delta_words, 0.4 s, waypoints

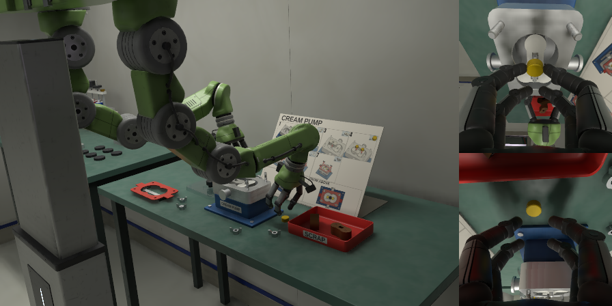R 121 566 1290, -26 93 27, -73 0 -69, 35, tips 18 -25 147, 18 26 147, -18 26 146, -18 -25 147. L -4 469 1383, 20 95 -22, 73 0 68, 20, tips 18 17 147, 18 -19 147, -18 -11 145, -18 13 145. Base. Camera 1465, -2 29 96, 100 7 0

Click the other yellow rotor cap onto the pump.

R right 2 down 16 away 2 tipaway 0 close 1t500500500i500500500m500500500r500500500 L down 6 tipaway 0 close 15t500496499i501506498m500501500r500499500 B500500500
